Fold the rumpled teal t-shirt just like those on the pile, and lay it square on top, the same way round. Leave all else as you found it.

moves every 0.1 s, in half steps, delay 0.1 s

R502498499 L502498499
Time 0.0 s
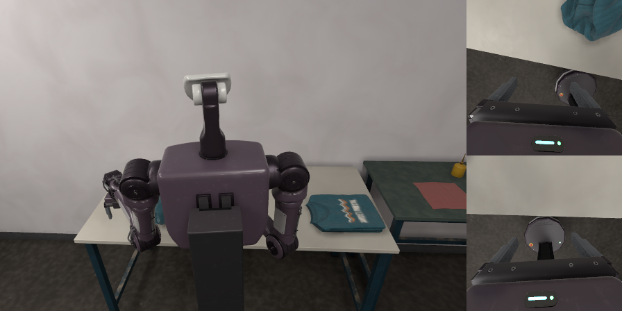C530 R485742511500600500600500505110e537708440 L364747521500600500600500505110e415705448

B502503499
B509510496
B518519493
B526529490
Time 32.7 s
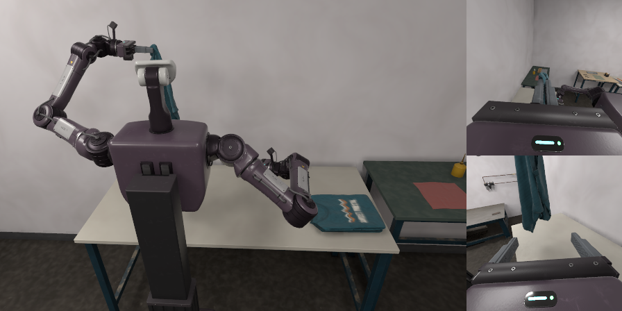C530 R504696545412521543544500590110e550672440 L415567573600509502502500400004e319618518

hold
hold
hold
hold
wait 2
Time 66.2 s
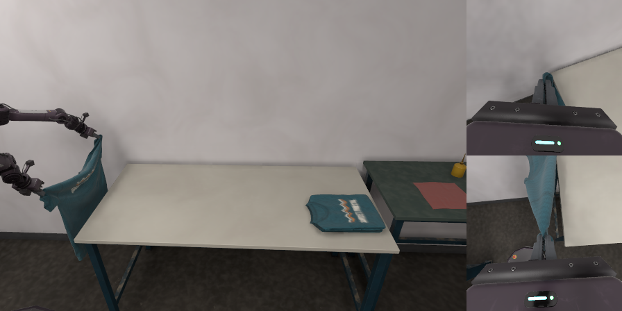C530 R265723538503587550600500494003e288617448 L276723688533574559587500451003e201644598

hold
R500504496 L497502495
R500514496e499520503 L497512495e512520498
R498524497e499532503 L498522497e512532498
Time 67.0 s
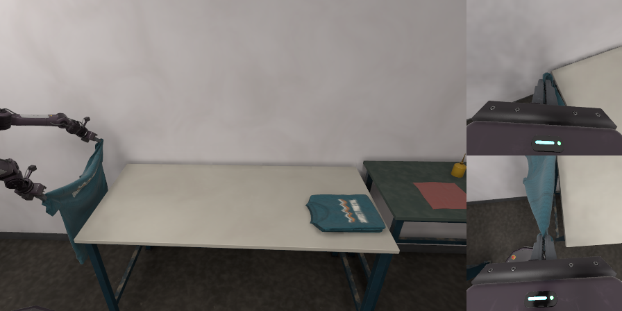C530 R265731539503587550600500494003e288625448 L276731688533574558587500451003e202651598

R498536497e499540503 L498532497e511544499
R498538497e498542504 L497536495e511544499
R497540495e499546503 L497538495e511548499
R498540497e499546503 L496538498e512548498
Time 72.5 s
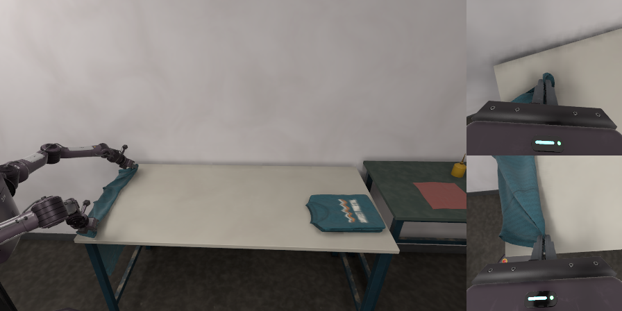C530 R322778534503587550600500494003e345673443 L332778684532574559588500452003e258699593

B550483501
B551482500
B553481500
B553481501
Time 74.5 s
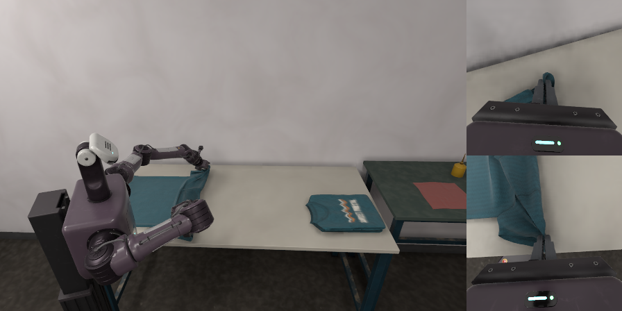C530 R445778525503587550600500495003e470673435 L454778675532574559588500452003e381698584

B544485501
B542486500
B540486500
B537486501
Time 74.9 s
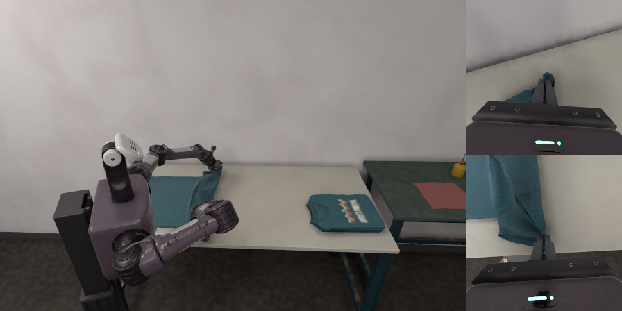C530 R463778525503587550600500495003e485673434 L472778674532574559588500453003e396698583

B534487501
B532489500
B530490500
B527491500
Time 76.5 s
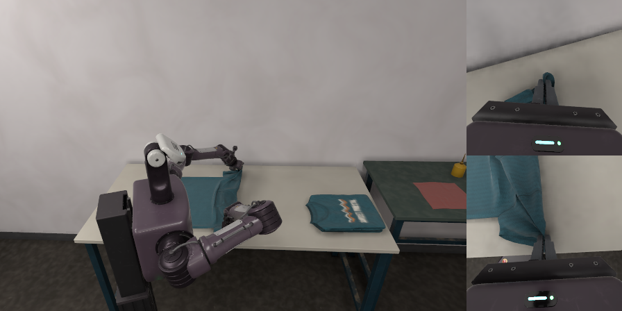C530 R494778522502587550600500495003e519673432 L503778672532574559588500453003e430698581

R501502497 L501500497
R500514493 L502510503
R503524489 L505520509
R505526488 L505526509
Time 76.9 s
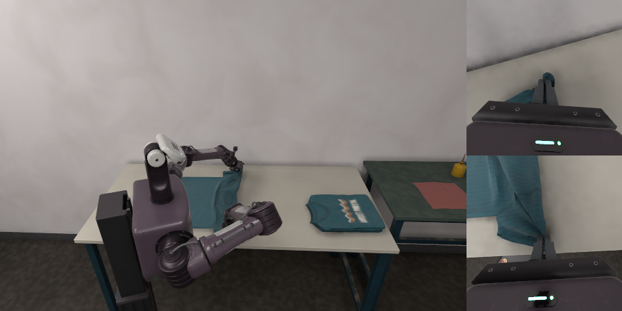C530 R495781522502587550600500495003e520675432 L504780673532574559588500453003e433701580

R505522488 L504522507
R500512493 L501510502
hold
hold
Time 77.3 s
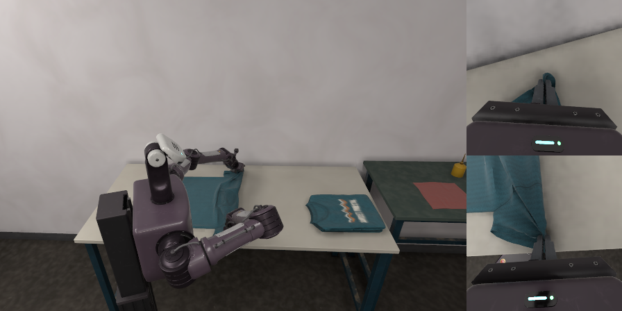C530 R496784520502586551600500495003e520677432 L504784675532574559588500453003e437703579

hold
R499500498500500500540 L498498497500500500540
R498500497500500500540 L498498497500500500540
R498500497500500500540 L498498497500500500540
R498502497500500500540 L498498497500500500540
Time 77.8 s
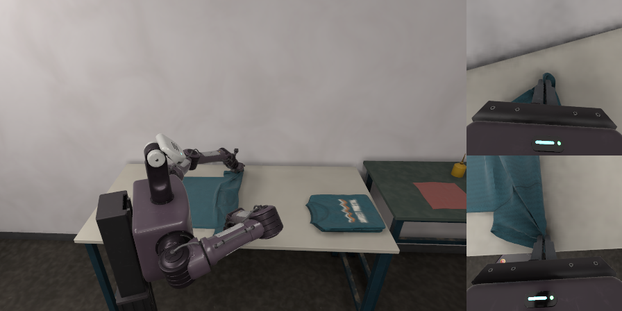C530 R496784520502586551600500495005e521677432 L505784675532574559588500453009e438703579

R499502498500500500540 L498498497500500500536
R499498498 L498496497
hold
hold
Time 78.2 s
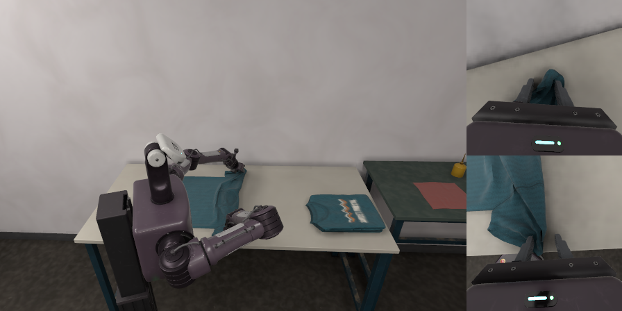C530 R496784520502586551600500495043e521677432 L504784675532574559588500453043e438703579

hold
hold
R499498498
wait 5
L499494494
hold
hold
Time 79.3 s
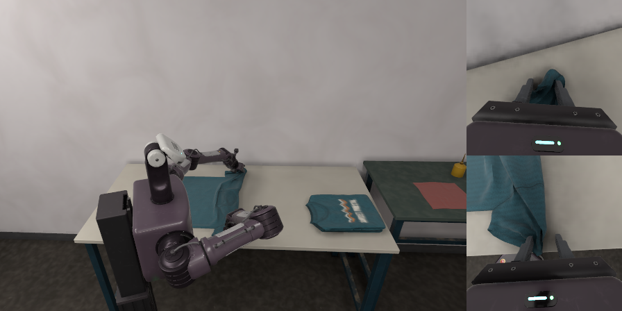C530 R496784520502586551600500495045e521677432 L505784675532574559588500453045e437703579

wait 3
R499496498 L498494497
R499486498e495486507 L498484497e512492498
R499474498e495472507 L497472495e512480498
R498466497e499466505 L497462495e511470496
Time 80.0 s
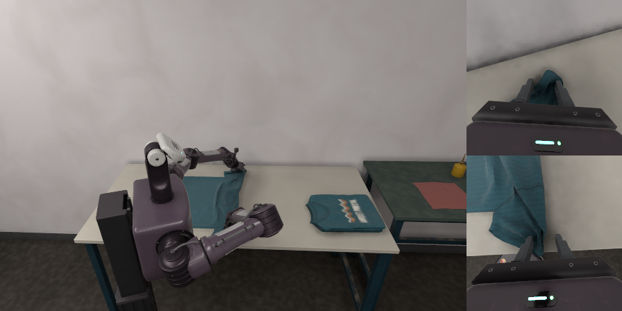C530 R496781521502586550600500495045e520673432 L505781675532574559588500453045e437700579

R498456497e499462503 L495456496e511466496
R498448497e500458500 L498446497e508460498
R499448498e500458500 L497446495e506460499
R499456498e499462503 L497452495e510462497
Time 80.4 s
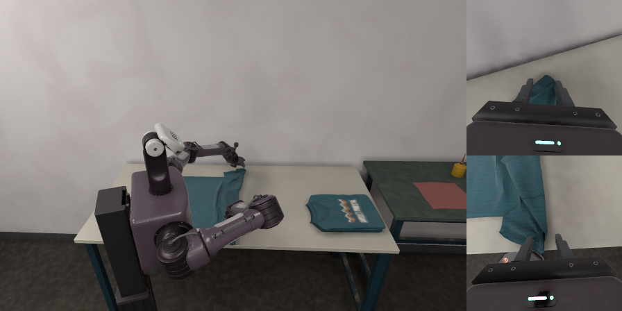C530 R496772520502586551600500495045e520666432 L505772675532574559588500453045e437693579

R499456498e498460504 L497454495e512462498
R499458498e499462505 L498456497e514464497
R499456498e499460503 L498454497e512464498
R498462497e498466504 L497460495e512468498
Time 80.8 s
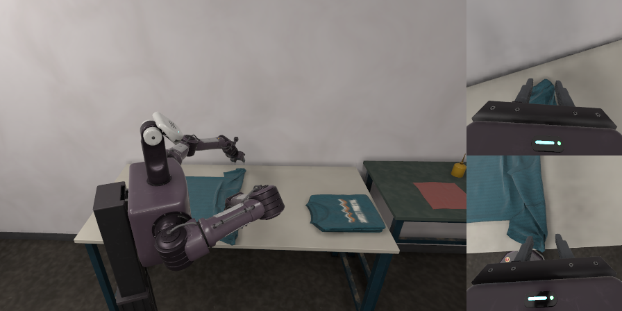C530 R496762521502586551600500495045e520654432 L505761675532574559588500453045e436681579

R498464497e498468504 L497462495e514470497
R498462497e499466503 L498458497e514468497
R501462497e499466503 L498458497e512468498
R501464497e499468503 L497462495e511472496
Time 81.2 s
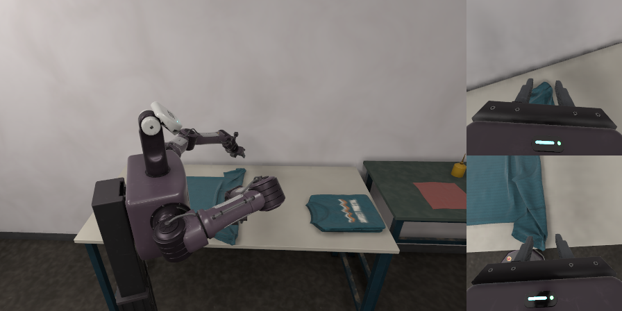C530 R496754520502586551600500495045e520646432 L505753675532574559588500453045e437673580

R499460498e499464503 L497458495e511468496
R498458497e499464505 L497458495e514466497
R498458497e498462504 L497456495e512466498
R498460497e498466504 L497458495e512468498
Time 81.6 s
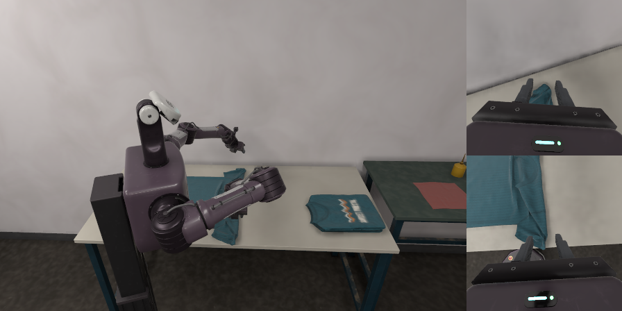C530 R496745520502586551600500495045e520637432 L505744675532574559588500453045e436664580

R499464498e499468505 L498460497e514470497
R499466498e499470505 L498462497e516472496
R499470498e500472507 L497468495e518474495
R498480497e500480507 L497480495e519482494
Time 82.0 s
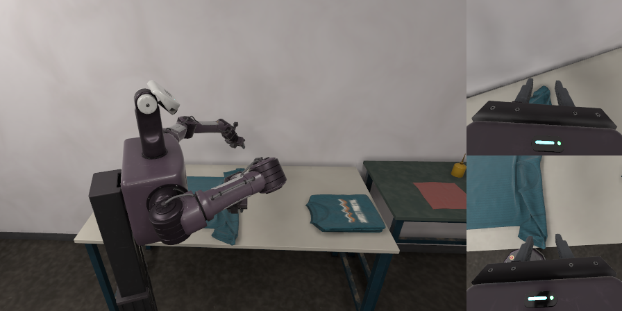C530 R496738521502586551600500495045e520631432 L505737675532574559588500453045e437658579

Re499494505
L499494494
R499496498500500500500
hold
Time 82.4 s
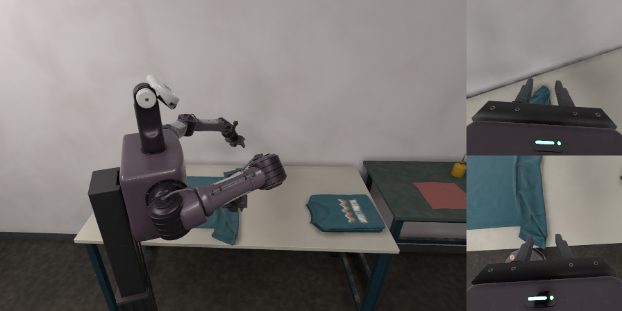C530 R496737520502586550600500495045e520629432 L505736675532574559588500453045e437655579

hold
R504498484498506501540 L503494477501504502540
R515500470497512502540 L512494456499508503540
R526500453497516502540 L521490435498510504540
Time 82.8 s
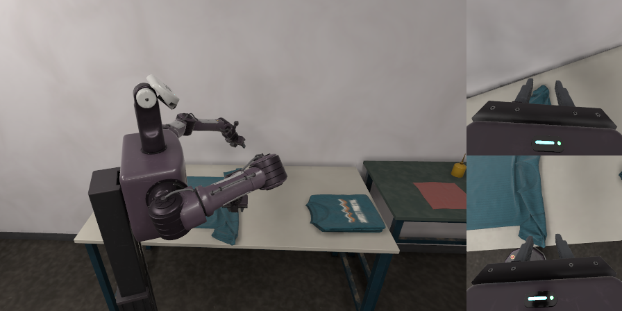C530 R497737519503587549600501492045e521629431 L506736672532575558587501451045e436655580

R532500440495522503540e513494467 L525486419496514505540
R535500436494524506540e513492463 L528486412494516506540
R535500436494524506533e512490461 L527488413494516506540
R535500436493524504500 L529492414494516506538
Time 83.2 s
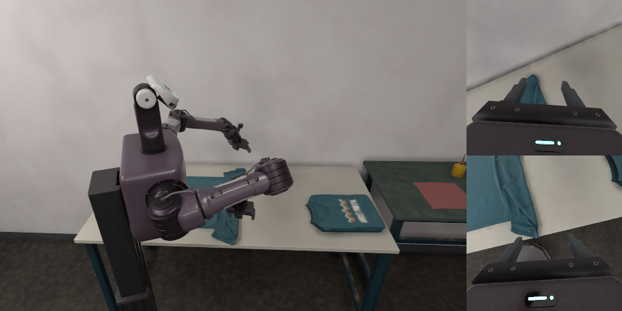C530 R505737504509589544596504474105e524626421 L512734653536578551580502441085e426650581

R535500436493524504500 L529494414496516505500
R535502436495526503500 L529490417496516505500
R536500438495526503500e515518445 L530488416494516506500
R534498439494524506500e512516445 L529488414494516506500
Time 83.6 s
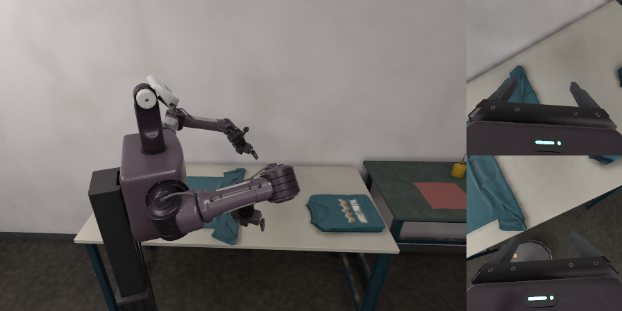C530 R512738493514591539590504458110e526626413 L518733637538581545574503432110e424649582

R535500436494524506500 L528490412496516505500
R533500437493524504500e505514449 L527490413496516505500
R535500436493524504500e504518442 L523488415494516506500
R534502435494524506500e501518442 L523490415495516507500
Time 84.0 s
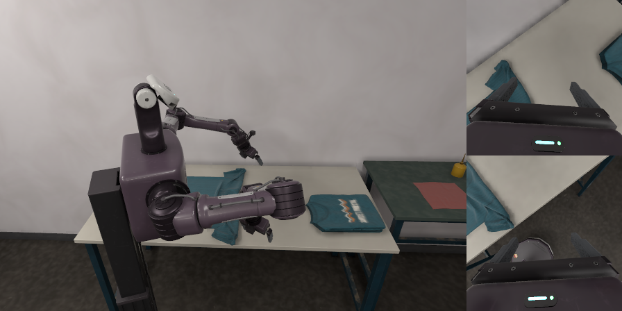C530 R520738479517593532581506441110e528629400 L524731618540584537565503424110e425648582

R534502435493524504500e499522441 L528492415497516506500
R534502435493524504500 L530490416496516505500
R534504435493526504500 L530490416494516506500
R534502435495526503500 L528490415494516506500e541500495
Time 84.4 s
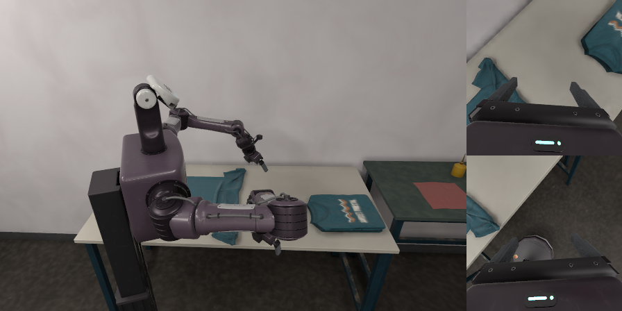C530 R529739463518596523566505425110e527633384 L532729598540587529553503415110e431649581

R532500435495524503500e489506453 L528490415496516505500e543496494
R532500435494524506500e488516451 L528488415496516505500e546500492
R534500435494524506500 L528488415495516507500e548506491
R534500435493524504500 L528486412495516507500
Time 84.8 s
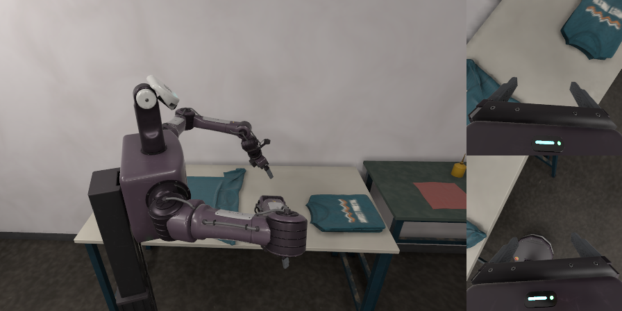C530 R536739449518597515551504414110e524634373 L538727579539590521542503409110e439649580

R532498435493524504500 L528488412496516505500
R531498438493524504500 L526488416496516505500
R530498439495524503500 L523488423496514505500
R524500449495520503500 L520490438496512505500
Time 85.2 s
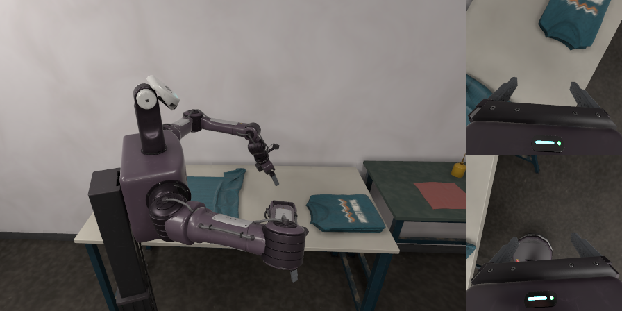C530 R543739437517598508536501407110e522634368 L543725563537592514532501405110e446650578

R516500463497514502500 L514494455498510504500
R507500480 L505496476
R500500493500502500500
L497498499
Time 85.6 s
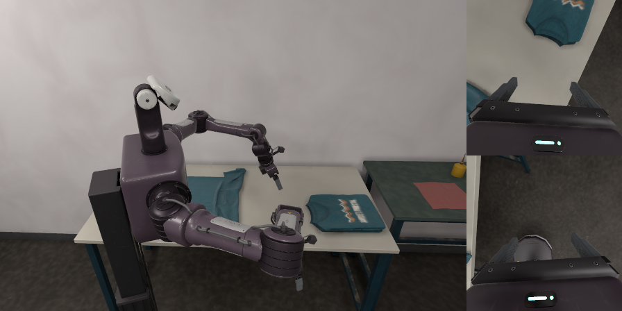C530 R546739430517598505528500404110e520635363 L546724555536593511527501404110e453650575

R497498502
hold
hold
L499500498
